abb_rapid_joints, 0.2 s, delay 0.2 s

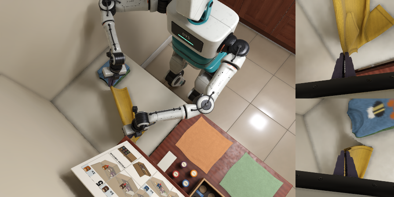R joints 102 42 -108 103 70 -77 -1, 561 -239 165, 39 -18 -90, -82 38 -43, 4. L joints 79 11 -68 50 64 -73 -79, 708 80 165, 39 -18 -90, -82 38 -43, 4. Torso joints 349. Base. Camera 677 375 1348, -16 -30 -94, -69 72 -11
T_ROB_R: MoveAbsJ [101.6,41.9,-107.7,102.5,70.3,-76.8,-0.9], vmax, fine, tool0;
T_ROB_R: g_MoveTo 4.3;
T_ROB_L: MoveAbsJ [79.3,11.4,-68.1,50.4,64.3,-73.1,-78.9], vmax, fine, tool0;
T_ROB_L: g_MoveTo 3.7;
Set_torso [348.7];
Set_base [0.0,0.0,0.0];

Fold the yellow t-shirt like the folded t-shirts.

T_ROB_R: MoveAbsJ [101.4,41.6,-107.5,100.1,69.8,-76.1,-2.7], vmax, fine, tool0;
T_ROB_R: g_MoveTo 1.2;
T_ROB_L: MoveAbsJ [80.2,8.3,-67.4,44.1,64.4,-70.8,-81.9], vmax, fine, tool0;
T_ROB_L: g_MoveTo 0.0;
